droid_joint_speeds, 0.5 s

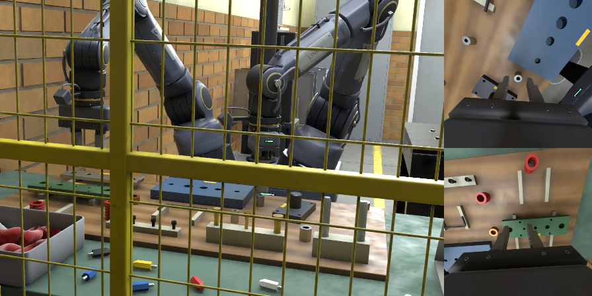R joints 5 33 6 80 -25 69 10, 534 -262 104, 0 0 -100, 1 -100 0, 38. L joints -7 32 21 109 -36 56 -18, 408 83 61, 0 0 -100, -92 -39 0, 38. Torso joints 480. Base. Camera 1566 296 376, -95 -25 -20, -26 96 4

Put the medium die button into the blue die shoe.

[0.00, 0.00, 0.00, 0.00, 0.00, 0.00, 0.00, 0.66, 0.00, 0.07, -0.04, 0.04, -0.06, -0.10, 0.04, 0.61, 0.000, 0.000, 0.000, 0.000]
